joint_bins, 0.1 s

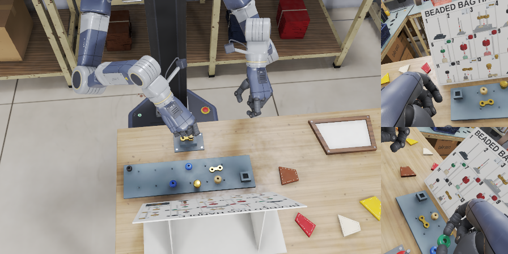R joints 12 49 -48 94 41 -85 19, 496 38 172, -11 16 -98, 82 58 0, 8, tips 18 31 107, 18 62 108, 6 45 65, -10 42 57, -22 41 52. L joints 50 35 -46 124 28 -103 45, 458 212 204, 11 -33 -94, -94 -34 0, 23, tips 17 -20 107, 17 -73 107, 6 -44 74, -10 -40 66, -21 -39 60. Torso joints 561. Base. Camera 1102 -10 1101, -55 5 -83, 9 100 0

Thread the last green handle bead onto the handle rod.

127 128 128 136 131 122 130 0 128 128 128 128 128 128 128 128 128 128 128 128 128 128 128 128 128 128 128 128 128 128 63 128 128 128 128 128 128 128 128 128 128 128 128 128 128 128 128 128 128 128
